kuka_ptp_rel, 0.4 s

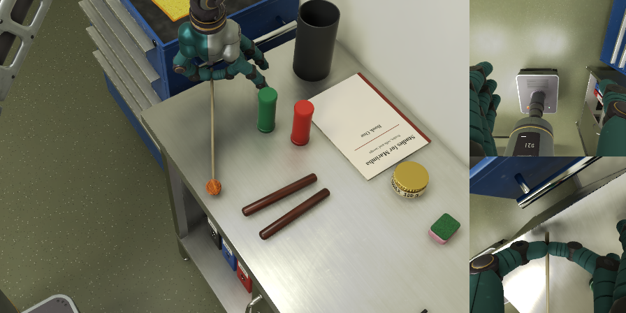R joints 50 34 -25 98 26 27 30, 313 -851 401, 12 -8 -99, -51 -86 0, 0, tips 0 -15 208, 37 138 225, 0 11 211, -37 137 226. L joints -34 48 -9 80 -13 62 124, 699 -127 653, 0 0 -100, 0 -100 0, 202, tips 0 120 232, 37 -117 234, 0 -117 234, -37 -117 234. Torso joints 230. Camera -630 -329 1605, 48 -30 -83, -54 -84 -1

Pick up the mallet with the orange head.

R: PTP_REL {A1 1.46, A2 -2.40, A3 1.64, A4 1.93, A5 1.16, A6 -1.21, A7 -2.25}
R: SET_thumb({thumb_x 0.0, thumb_y 1.2, thumb_z -1.0})
R: SET_index({index_x 0.0, index_y -8.3, index_z 4.6})
R: SET_middle({middle_x 0.0, middle_y -2.0, middle_z -1.0})
R: SET_ring({ring_x 0.0, ring_y -4.2, ring_z 2.1})
